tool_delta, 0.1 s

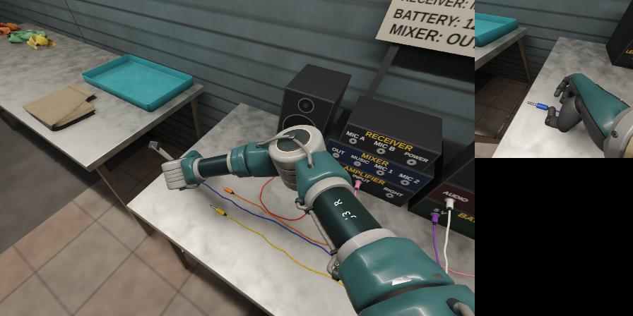R -190 602 498, -43 85 31, 58 0 82, 13, tips 17 27 107, 18 67 108, 7 43 74, -10 40 66, -22 39 60. Base. Camera 652, 0 74 67, 100 0 0

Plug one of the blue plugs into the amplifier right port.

R494503509502500497501t500500500i500500500m500501499r500500500l500500500 B500500500
